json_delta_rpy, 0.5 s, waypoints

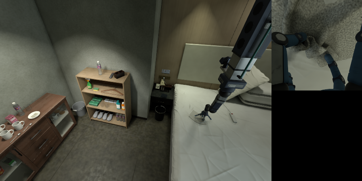R 295 -78 15, 0 -1 -100, 98 -18 0, 63, tips 0 -39 146, 111 0 132, 0 39 147, -114 0 129. Base. Camera -1165 757 1529, 79 13 -60, 16 -99 0

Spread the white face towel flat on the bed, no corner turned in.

{"arm": {"position": {"x": 0.1, "y": 0.1, "z": 0.1}, "rotation": {"roll": 0.0, "pitch": 0.0, "yaw": -0.1}, "grip": 0.27, "thumb": {"thumb_x": 0.0, "thumb_y": 12.2, "thumb_z": 0.0}, "index": {"index_x": 3.7, "index_y": 0.0, "index_z": -3.6}, "middle": {"middle_x": 0.0, "middle_y": -13.3, "middle_z": 0.0}, "ring": {"ring_x": -0.3, "ring_y": 0.0, "ring_z": -0.3}}, "base": {"forward": -0.2, "left": -0.1, "turn_left": 0.0}}
